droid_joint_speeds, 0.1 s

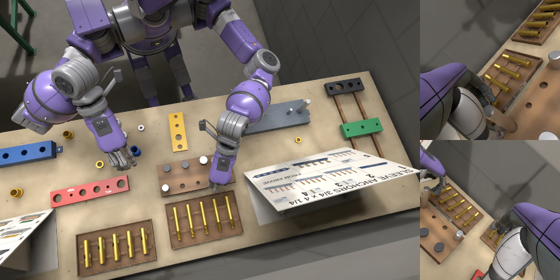R joints 117 52 -37 117 -107 115 -130, 480 -227 249, 0 0 -100, 100 0 0, 96, tips 15 -12 123, 21 106 124, 4 106 125, -13 107 122. L joints 114 18 -64 78 64 -77 20, 639 -15 108, 0 0 -100, -82 57 0, 40, tips 15 -19 124, 23 -74 126, 7 -74 126, -10 -40 66. Torso joints 332. Base. Camera 748 -120 920, -27 16 -95, 41 91 4

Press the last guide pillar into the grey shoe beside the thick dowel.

[0.00, 0.00, 0.00, 0.00, 0.00, 0.00, 0.00, 0.00, 0.000, 0.000, 0.000, 0.000, 0.000, 0.000, 0.000, 0.000, 0.000, 0.000, 0.000, 0.000, 0.00, 0.00, 0.00, 0.00, 0.00, 0.00, 0.00, 0.58, 0.000, 0.000, 0.000, 0.000, 0.000, 0.000, 0.000, 0.000, 0.000, 0.000, 0.000, 0.000, 0.000, 0.000, 0.000, 0.00]
